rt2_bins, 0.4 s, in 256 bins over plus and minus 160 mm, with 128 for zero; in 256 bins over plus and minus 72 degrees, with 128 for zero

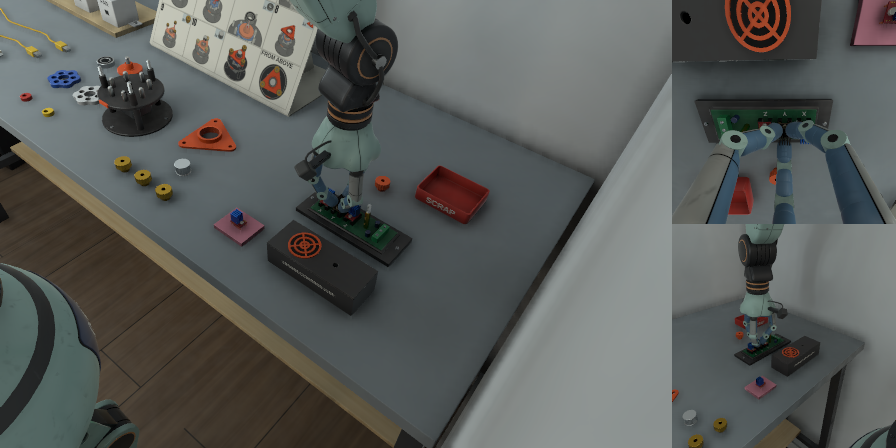R 489 -96 43, 0 0 -100, 40 91 0, 10, tips 0 -11 147, 11 5 146, -14 9 147. Base. Camera 65 -444 565, 53 44 -73, 69 -72 7

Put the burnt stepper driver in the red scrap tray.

0 128 128 134 128 128 128 255 128 125 130 132 132 131 126 129 128 128 128 128
